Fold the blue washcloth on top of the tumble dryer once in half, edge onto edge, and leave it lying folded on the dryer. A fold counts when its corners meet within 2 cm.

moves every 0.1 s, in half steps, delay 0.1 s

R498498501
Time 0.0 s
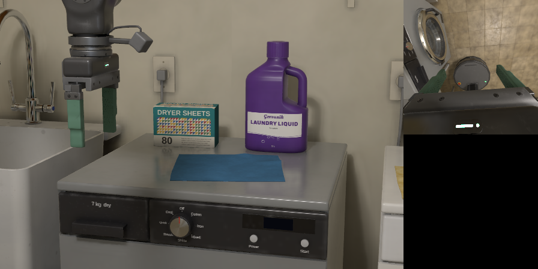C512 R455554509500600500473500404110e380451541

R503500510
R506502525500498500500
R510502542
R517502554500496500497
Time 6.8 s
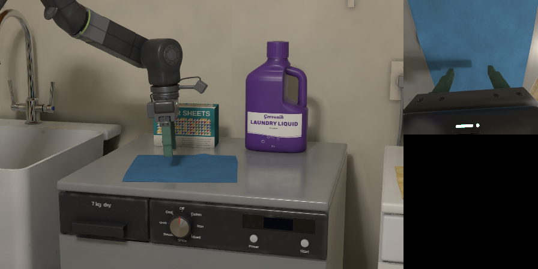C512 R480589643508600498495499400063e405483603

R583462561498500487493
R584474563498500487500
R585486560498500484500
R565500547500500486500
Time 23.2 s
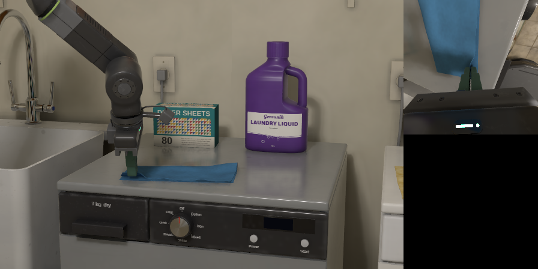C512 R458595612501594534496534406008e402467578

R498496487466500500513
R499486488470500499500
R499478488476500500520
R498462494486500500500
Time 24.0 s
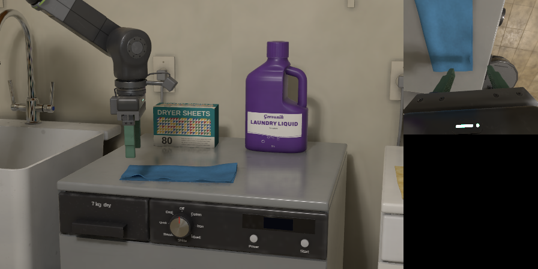C512 R460580610501600504495504400081e393463583

R532406524496500501509
R543414533496500501500
R550426535496500501500
R544446530
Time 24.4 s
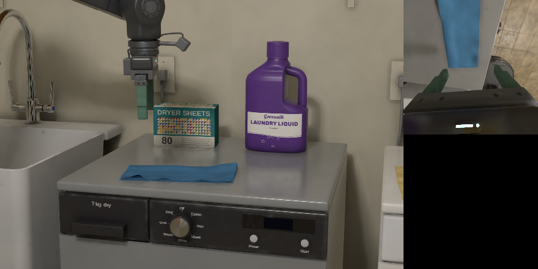C512 R468560616500600502495502400100e390461581

R531466522497500500500
R515484511
hold
hold
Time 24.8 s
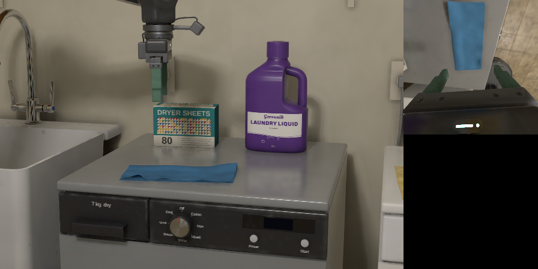C512 R474554620500600500495500400100e394464584

hold
hold
hold
hold
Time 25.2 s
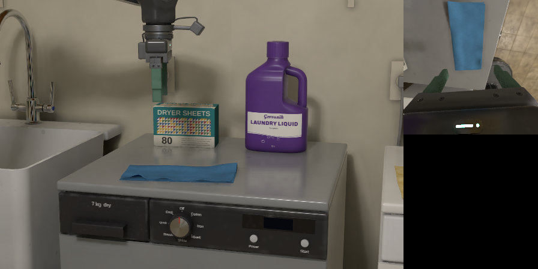C512 R474554620500600500495500400100e394464584

hold
hold
hold
hold
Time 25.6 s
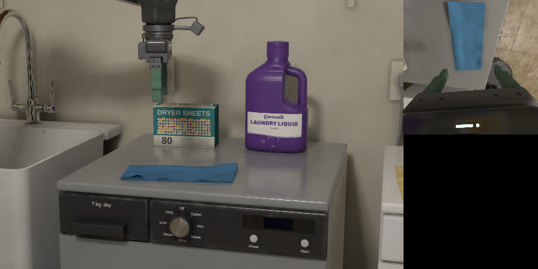C512 R474554620500600500495500400100e394464584

hold
hold
hold
hold
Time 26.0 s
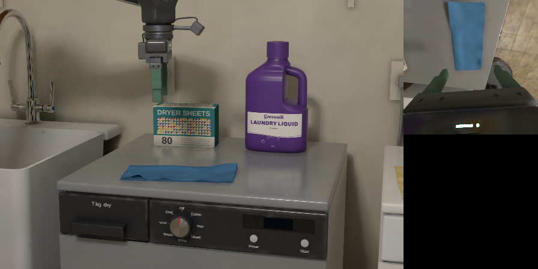C512 R474554620500600500495500400100e394464584

hold
hold
hold
hold
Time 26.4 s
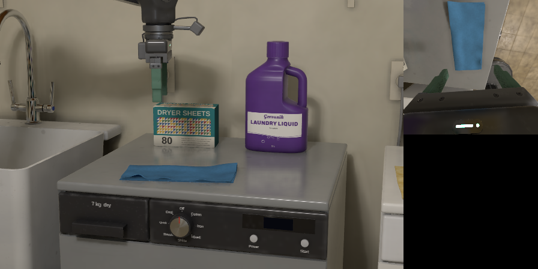C512 R474554620500600500495500400100e394464584

done
